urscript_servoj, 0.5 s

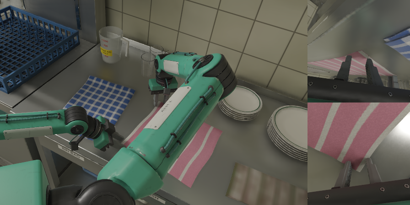R joints -64 126 28 72 121 -58 3, 620 -587 18, 0 0 -100, 5 100 0, 32. L joints 73 -13 -95 77 75 -42 -2, 446 -374 25, -3 -69 -72, 100 -5 1, 32. Torso joints 617. Camera -153 -229 831, 66 -28 -69, -31 -95 9
servoj([-1.1228, 2.1974, 0.4818, 1.2507, 2.1152, -1.0200, 0.0556]) # right
rq_move(181) # right
servoj([1.2735, -0.2247, -1.6542, 1.3497, 1.3023, -0.7274, -0.0377]) # left
rq_move(182) # left
set_torso([0.617])

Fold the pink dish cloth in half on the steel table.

servoj([-1.1350, 2.2173, 0.4512, 1.2383, 2.1516, -0.9891, 0.0356]) # right
servoj([1.2586, -0.2307, -1.6609, 1.3293, 1.3021, -0.7184, -0.0532]) # left
set_torso([0.616])
